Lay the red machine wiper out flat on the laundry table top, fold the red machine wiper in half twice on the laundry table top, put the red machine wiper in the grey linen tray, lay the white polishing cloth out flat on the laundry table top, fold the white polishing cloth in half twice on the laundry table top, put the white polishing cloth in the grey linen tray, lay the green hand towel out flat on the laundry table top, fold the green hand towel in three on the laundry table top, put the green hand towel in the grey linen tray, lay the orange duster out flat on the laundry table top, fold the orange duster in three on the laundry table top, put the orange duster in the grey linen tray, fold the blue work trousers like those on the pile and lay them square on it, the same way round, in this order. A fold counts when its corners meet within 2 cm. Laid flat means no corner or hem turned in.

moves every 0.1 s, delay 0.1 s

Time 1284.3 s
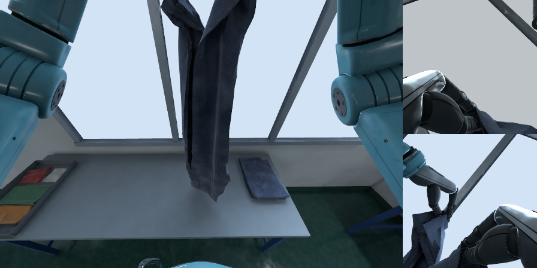C540 R513482361466577555471436571000t514540626i522550626m506551627e572522304 L485482386535571561471570435000t517461625i522447626m506453626e429517302 E500540

hold
hold
hold
hold
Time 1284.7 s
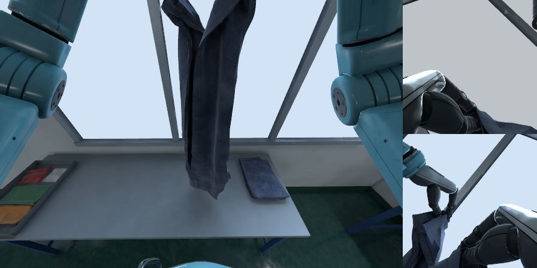C540 R513482361466577555471436571000t514540626i522550626m506551627e572522304 L485482386535571561471570435000t517461625i522447626m506453626e429517302 E500540

hold
hold
hold
hold
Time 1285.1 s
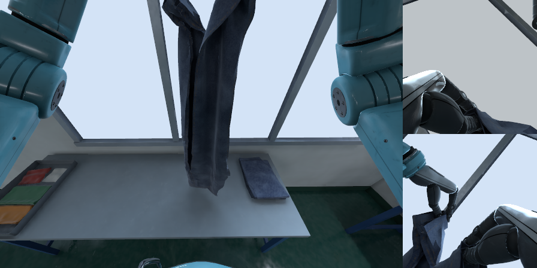C540 R513482361466577555471436571000t514540626i522550626m506551627e572522303 L485482386535571561471570435000t517461625i522447626m506453626e429517302 E500540

hold
hold
hold
hold
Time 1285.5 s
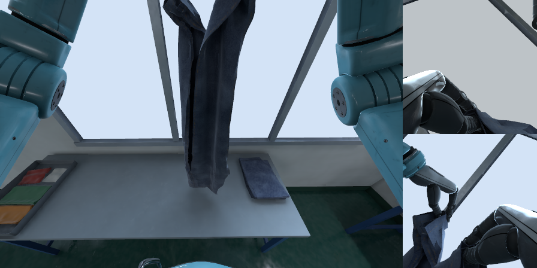C540 R513482361466577555471436571000t514540626i522550626m506551627e572522303 L485482386535571561471570435000t517461625i522447626m506453626e429517302 E500540

hold
hold
hold
hold
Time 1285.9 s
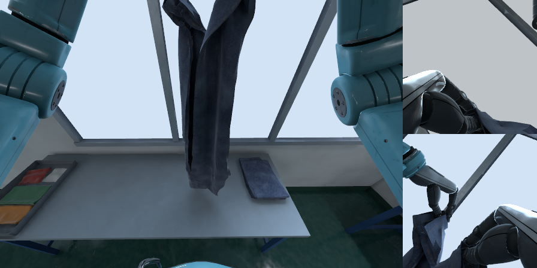C540 R513482361466577555471436571000t514540626i522550626m506551627e572522304 L485482386535571561471570435000t517461625i522447626m506453626e429517302 E500540

hold
hold
hold
hold
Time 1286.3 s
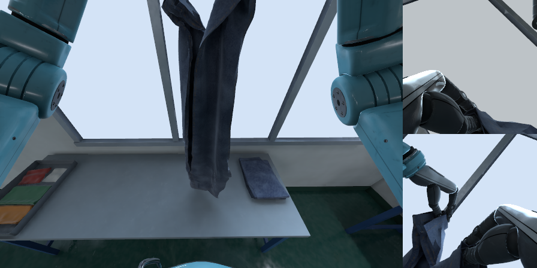C540 R513482361466577555471436571000t514540626i522550626m506551627e572522304 L485482386535571561471570435000t517461625i522447626m506453626e429517302 E500540

hold
hold
hold
hold
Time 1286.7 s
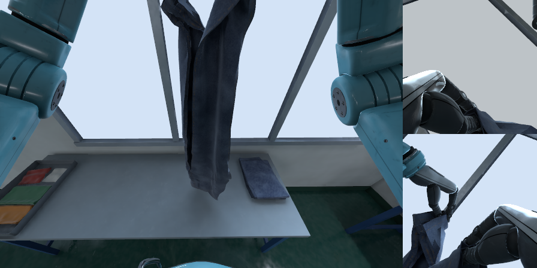C540 R513482361466577555471436571000t514540626i522550626m506551627e572522304 L485482386535571561471570435000t517461625i522447626m506453626e429517302 E500540

hold
hold
hold
hold
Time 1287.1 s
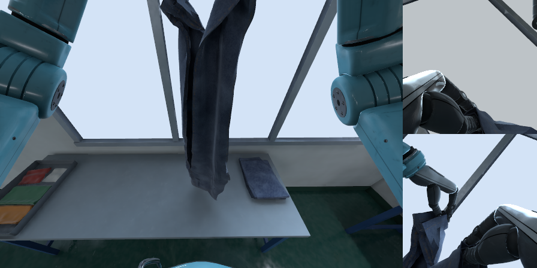C540 R513482361466577555471436571000t514540626i522550626m506551627e572522304 L485482386535571561471570435000t517461625i522447626m506453626e429517302 E500540

hold
hold
hold
hold
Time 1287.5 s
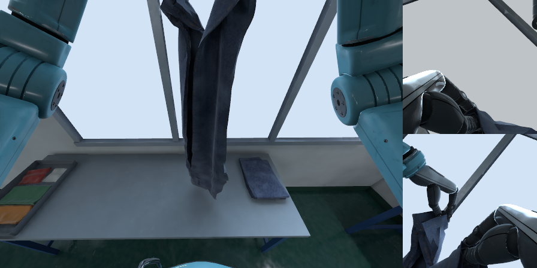C540 R513482361466577555471436571000t514540626i522550626m506551627e572522303 L485482386535571561471570435000t517461625i522447626m506453626e429517302 E500540

hold
hold
hold
hold
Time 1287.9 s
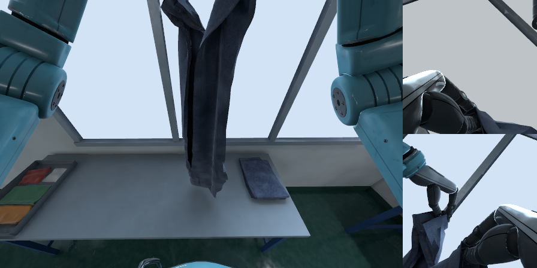C540 R513482361466577555471436571000t514540626i522550626m506551627e572522303 L485482386535571561471570435000t517461625i522447626m506453626e429517302 E500540

hold
hold
hold
hold
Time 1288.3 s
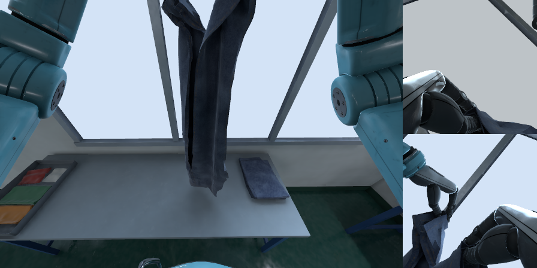C540 R513482361466577555471436571000t514540626i522550626m506551627e572522303 L485482386535571561471570435000t517461625i522447626m506453626e429517302 E500540

hold
hold
hold
hold
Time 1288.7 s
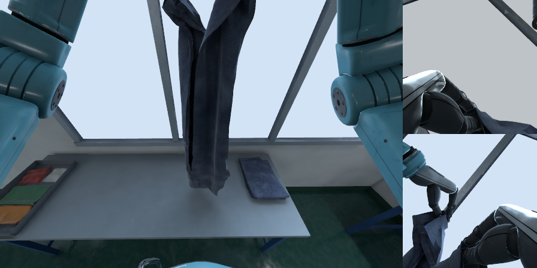C540 R513482361466577555471436571000t514540626i522550626m506551627e572522304 L485482386535571561471570435000t517461625i522447626m506453626e429517302 E500540

hold
hold
hold
hold
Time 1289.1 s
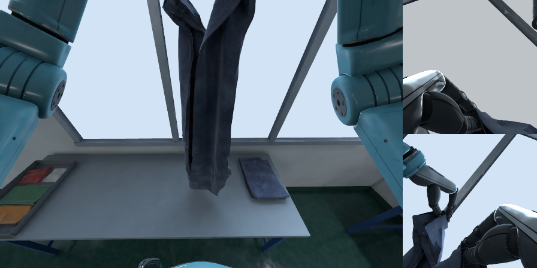C540 R513482361466577555471436571000t514540626i522550626m506551627e572522304 L485482386535571561471570435000t517461625i522447626m506453626e429517302 E500540

hold
hold
hold
hold
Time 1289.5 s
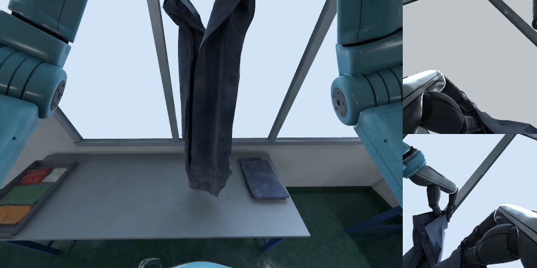C540 R513482361466577555471436571000t514540626i522550626m506551627e572522304 L485482386535571561471570435000t517461625i522447626m506453626e429517302 E500540

hold
hold
hold
hold
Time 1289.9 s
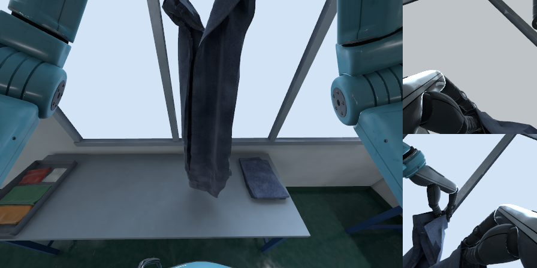C540 R513482361466577555471436571000t514540626i522550626m506551627e572522304 L485482386535571561471570435000t517461625i522447626m506453626e429517302 E500540

hold
hold
hold
hold
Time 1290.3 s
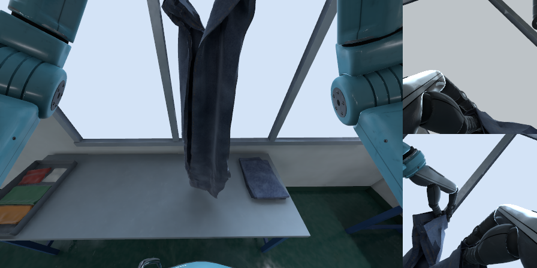C540 R513482361466577555471436571000t514540626i522550626m506551627e572522304 L485482386535571561471570435000t517461625i522447626m506453626e429517302 E500540

hold
hold
hold
hold
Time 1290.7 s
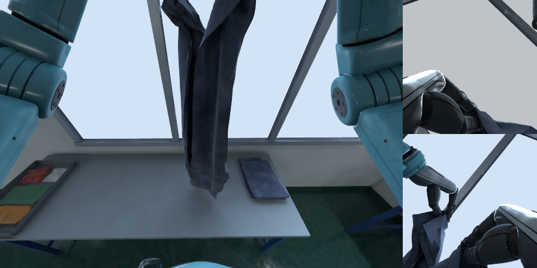C540 R513482361466577555471436571000t514540626i522550626m506551627e572522303 L485482386535571561471570435000t517461625i522447626m506453626e429517302 E500540

hold
hold
hold
hold
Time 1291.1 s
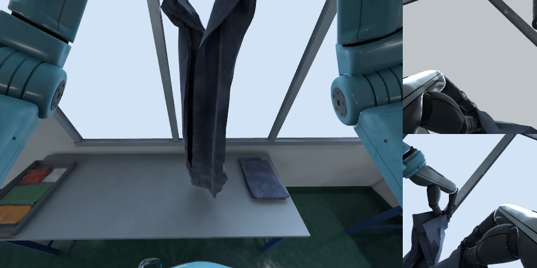C540 R513482361466577555471436571000t514540626i522550626m506551627e572522304 L485482386535571561471570435000t517461625i522447626m506453626e429517302 E500540

hold
hold
B503500500
B515500499
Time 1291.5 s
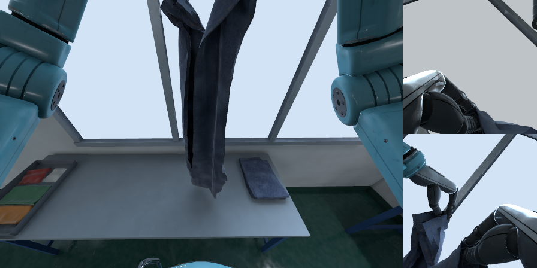C540 R513482361466577555471436571000t514540626i522550626m506551627e572522304 L485482386535571561471570435000t517461625i522447626m506453626e429517302 E500540

B529500499
B536500498
B531500498
B517500499
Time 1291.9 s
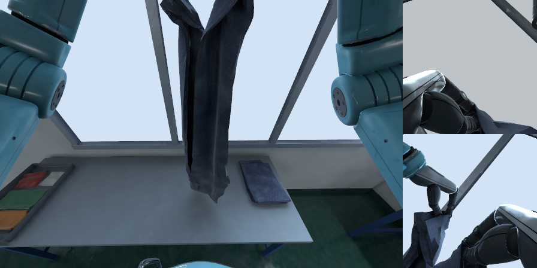C540 R513481361466576555471436571000t514540626i522550626m506551627e572522305 L485482386534571561471570435000t517461625i522447626m506453626e429517303 E500540

hold
hold
hold
hold
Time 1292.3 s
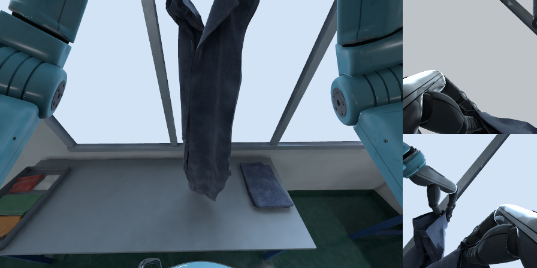C540 R513482361466577555471436571000t514540626i522550626m506551627e572522304 L485482386535571561471570435000t517461625i522447626m506453626e429517302 E500540

R501503511500501500500
hold
R500499499
hold
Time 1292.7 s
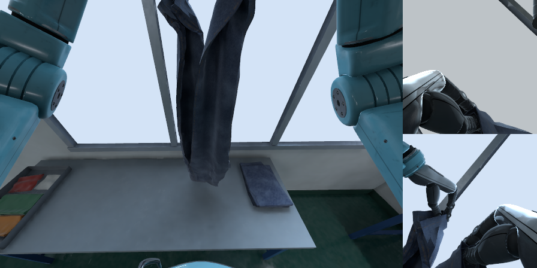C540 R513483361467576555472436571000t514540626i522550626m506551627e572522302 L484483386534572560471569434000t517461625i522447626m506453626e429517300 E500540

hold
hold
R500501504
hold
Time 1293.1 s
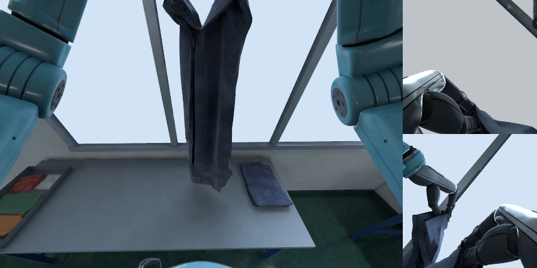C540 R513481361467576556472435571000t514540626i522550626m506551627e572522305 L485482386535571561471570435000t517461625i522447626m506453626e429517303 E500540

hold
L500498496
hold
hold
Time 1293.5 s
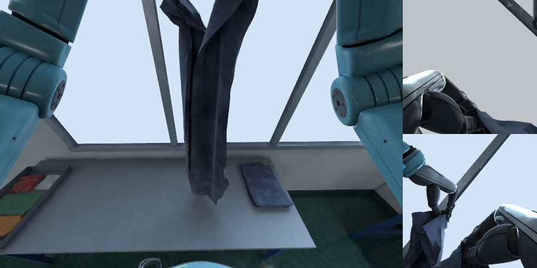C540 R513482361467576555472436571000t514540626i522550626m506551627e572523303 L485482386535571561471570435000t517461625i522447626m506453626e429517302 E500540

hold
hold
hold
hold
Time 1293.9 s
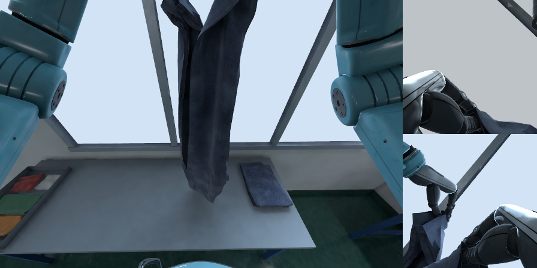C540 R513482361467576555472436571000t514540626i522550626m506551627e572522303 L485482386534571561471570435000t517461625i522447626m506453626e429517302 E500540

R500514500 L500513499
R500530503 L500529501
R499537506 L501538504
R499535507500499500500 L502537504
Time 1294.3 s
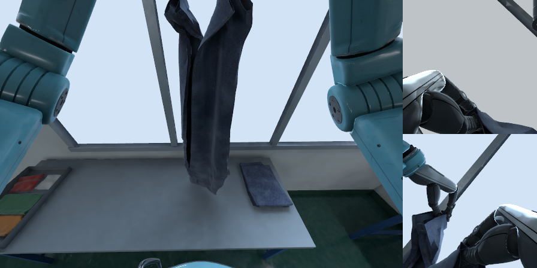C540 R513488362467576556472436571000t514540626i522550626m506551627e574528305 L484488386534571561471570435000t517461625i522447626m506453626e427522304 E500540

R498536505 L502537502
R499536503 L502536501
R500534508501500500500 L501533506
R500531516 L501532514501500499500
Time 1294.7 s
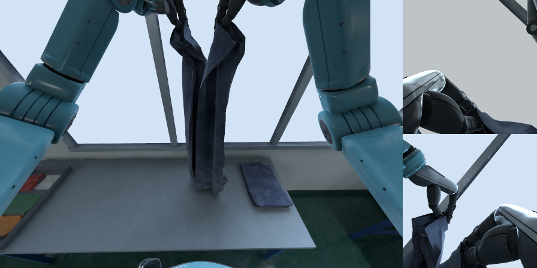C540 R512504364466576555471436571000t514540626i522550626m506551627e577541305 L485504388534571561471570435000t517461625i522447626m506453626e423535304 E500540

R501531521501500501500 L501531519502500499500
R501531521502500501500 L501530521502500499500
R501530519 L501529520502500499500
R500528518 L502528517502500499500
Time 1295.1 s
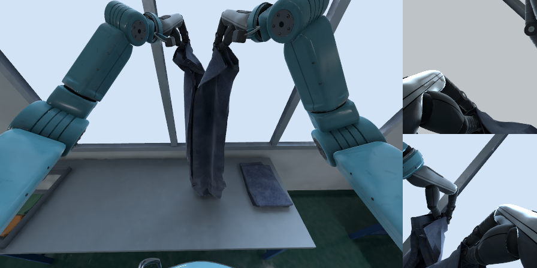C540 R512517372465575557472434570000t514540626i522550626m506551627e579551303 L486517395535570562472571436000t517461625i522447626m506453626e423543304 E500540

R500528519502500501500 L502528517503500499500
R499528520 L501528518503500499500e505511500
R499530521502500501500 L501530519503500499500e506510500
R500530520 L501530519
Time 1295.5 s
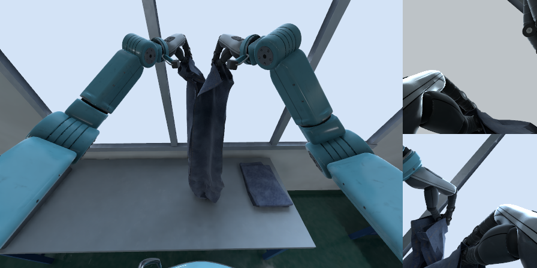C540 R512531382465573558472432568000t514540626i522550626m506551627e578561302 L486531404536567565473574439000t517461625i522447626m506453626e426550305 E500540

R500530520502500500500 L501530519502500499500
R500526518 L501527517502500499500
R500516511501500501500 L500516510502499499500
hold
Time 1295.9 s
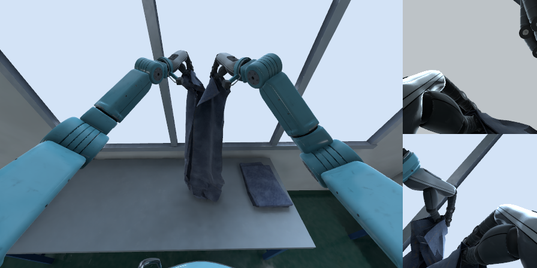C540 R512543389465572559472431567000t514540626i522550626m506551627e577565301 L487543411537565566473576441000t517460625i522447626m506453626e430553305 E500540

L500499499
R499498498
hold
hold
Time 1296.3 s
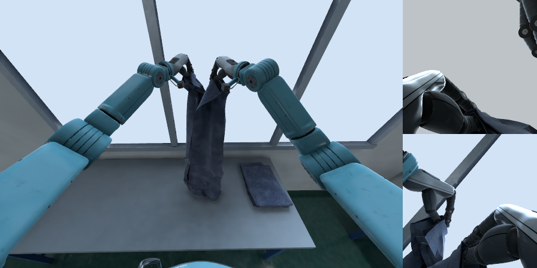C540 R512544391464572560473431567000t514540626i522550626m506551627e577566300 L487544412537564567474577441000t517460625i522447626m506453626e431553305 E500540

hold
L501499500
hold
L501498499
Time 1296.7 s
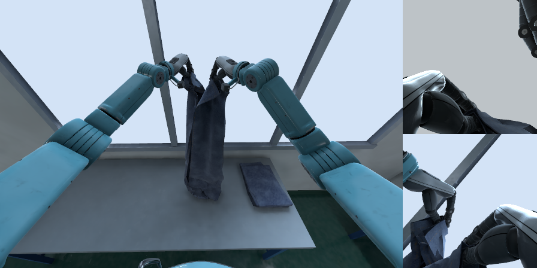C540 R512544390464572560473431567000t514540626i522550626m506551627e577566300 L487544412537564567474577441000t517460625i522447626m506453626e431553305 E500540

hold
hold
hold
hold
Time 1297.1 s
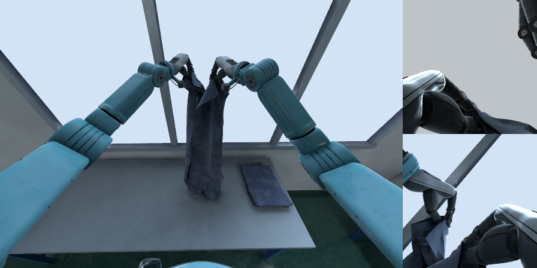C540 R512544390464572560473431567000t514540626i522550626m506551627e577566300 L487544412537564567474577441000t517460625i522447626m506453626e431553305 E500540

hold
hold
hold
R501501499e502502500 L499502500e500501501
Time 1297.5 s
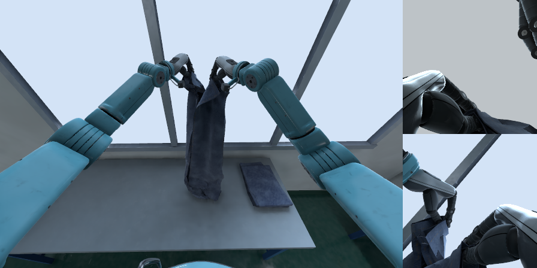C540 R512544390464572560473431567000t514540626i522550626m506551627e577566300 L487544412537564567474577441000t517460625i522447626m506453626e431553305 E500540

R502507499e500509500 L499507501e502508501
R501513499e497518500 L499513501e504517501
R500520499e495524500 L500519500e504524500
R500524500e496527499 L500525499e503527499
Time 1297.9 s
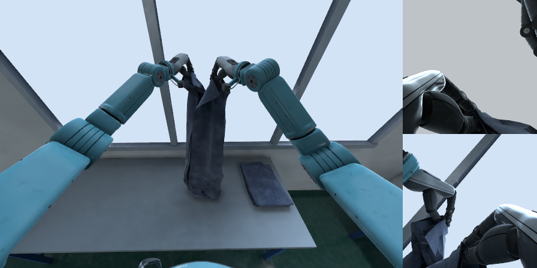C540 R512544390464571560473431567000t514540626i522550626m506551627e576568300 L487544413537564567474577441000t517460625i522447626m506453626e432555305 E500540

R500523500e497525499 L500523499e503525499
R500520499e497522500 L500520499e503522500
R500518499e498520500 L500517499e502520500
R500517499e498520500 L500518499e502520500
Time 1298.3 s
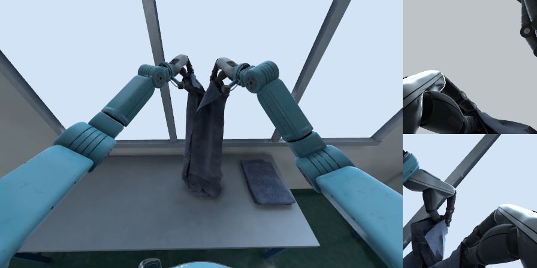C540 R512545390464572560473431567000t514540626i522550626m506551627e575569300 L487545412537564567474577441000t517460625i522447626m506453626e433556305 E500540

R500517499e498519501 L500517500e502519500
R500519499e498521500 L500519500e502520500
R500518500e498520500 L500518500e502520500
R500517500e498520501 L500518499e502520500
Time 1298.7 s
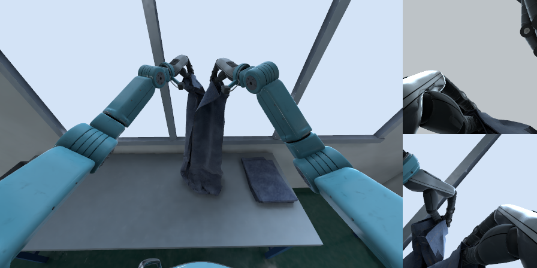C540 R512546390464572560473431567000t514540626i522550626m506551627e574571299 L487546412537564567474577441000t517460625i522447626m506453626e434558305 E500540

R501518500e498520501 L500518499e501521500
R501519499e498521500 L500519499e502522500
R500517499e498520501 L500517500e502520500
R500518499e498521501 L500518500500501500500e502521501
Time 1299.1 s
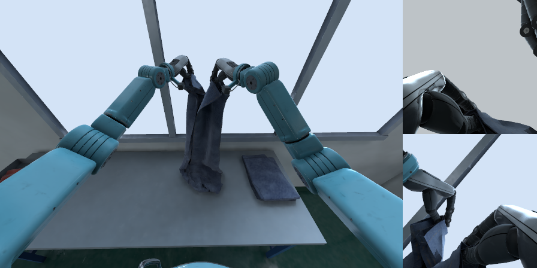C540 R512545390464572560473431567000t514540626i522550626m506551627e573572299 L487546412537564567474577441000t517460625i522447626m506453626e434558304 E500540

R500521500e498524501 L500521499e502524500
R500521500e497524501 L500520499e502525500
R500516500e496521502 L500515500e503522501
R500509499e497513502 L500509500e503514501
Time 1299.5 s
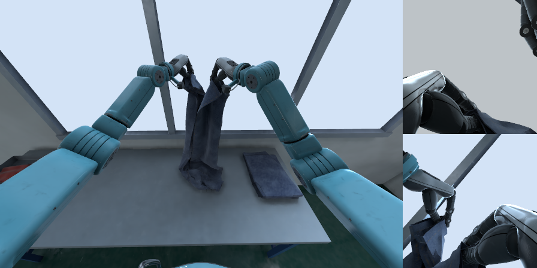C540 R512545390464572560473431567000t514540626i522550626m506551627e572571299 L487545412537564567474576441000t517460625i522447626m506453626e435558304 E500540

Re498505501 L500502499
hold
hold
hold
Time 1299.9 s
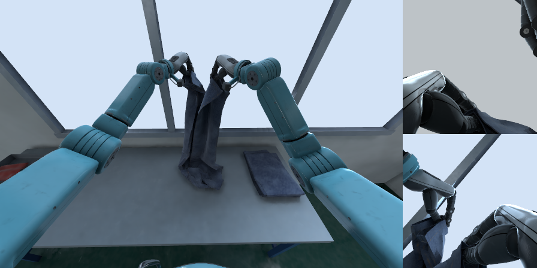C540 R512543390464571560473431567000t514540626i522550626m506551627e571570300 L487543412537564567474577441000t517460625i522447626m506453626e436557304 E500540

R500500500
hold
hold
hold
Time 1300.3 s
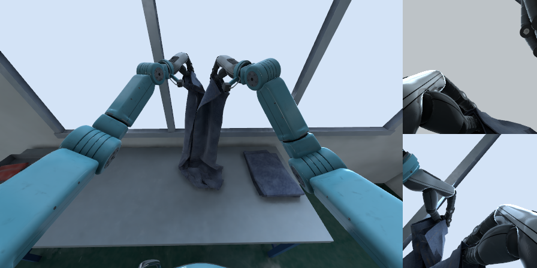C540 R512543390464572560473431567000t514540626i522550626m506551627e571570300 L487543412537564567474576441000t517460625i522447626m506453625e436557304 E500540

hold
hold
hold
hold
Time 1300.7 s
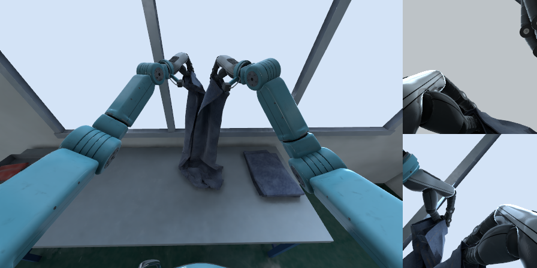C540 R512543390464572560473431567000t514540626i522550626m506551627e571570300 L487543412537564567474576441000t517460625i522447626m506453625e436557304 E500540

hold
hold
hold
hold
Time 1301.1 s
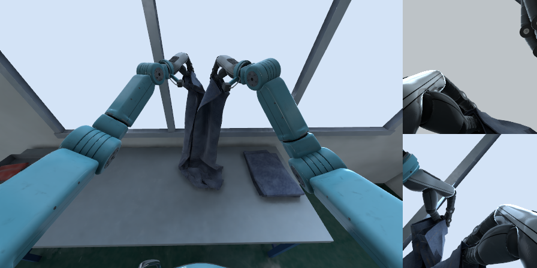C540 R512543390464572560473431567000t514540626i522550626m506551627e571570300 L487543412537564567474577441000t517460625i522447626m506453625e436557304 E500540

hold
hold
hold
hold
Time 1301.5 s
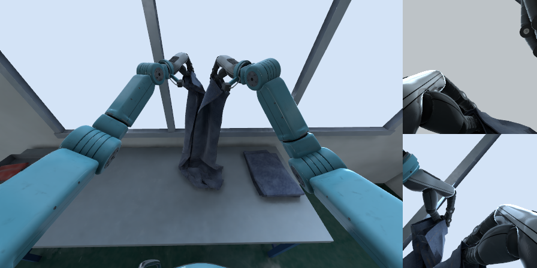C540 R512543390464572560473431567000t514540626i522550626m506551627e571570300 L487543412537564567474577441000t517460625i522447626m506453625e436557304 E500540

hold
hold
hold
hold
